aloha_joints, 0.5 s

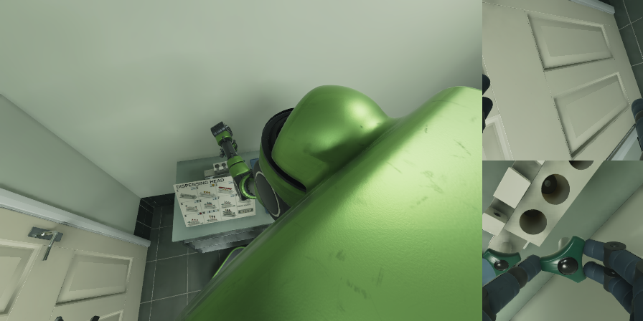R joints 29 22 74 -23 -113 -36, 521 -505 187, 24 -13 -96, 97 10 22, 37, tips 0 -27 145, 12 26 147, -12 27 146. L joints 36 -13 114 2 -96 -20, 427 421 208, 68 18 -71, -68 -18 -71, 126, tips 0 75 145, 12 -74 147, -12 -74 147. Torso joints 838. Base. Head -52 55. Camera 78 -58 1014, 35 -45 -82, -79 -61 0
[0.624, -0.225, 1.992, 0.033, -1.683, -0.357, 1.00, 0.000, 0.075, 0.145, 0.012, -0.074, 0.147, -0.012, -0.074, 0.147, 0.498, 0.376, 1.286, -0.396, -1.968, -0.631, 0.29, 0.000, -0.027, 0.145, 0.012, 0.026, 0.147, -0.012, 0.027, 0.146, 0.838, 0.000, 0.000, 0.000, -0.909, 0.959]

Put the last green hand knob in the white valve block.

[0.625, -0.225, 1.992, 0.033, -1.683, -0.357, 1.00, 0.000, 0.075, 0.145, 0.012, -0.074, 0.147, -0.012, -0.074, 0.147, 0.437, 0.439, 1.176, -0.176, -1.968, -0.151, 0.17, 0.000, -0.013, 0.141, 0.012, 0.013, 0.143, -0.012, 0.015, 0.144, 0.838, 0.000, 0.000, 0.000, -0.907, 0.959]
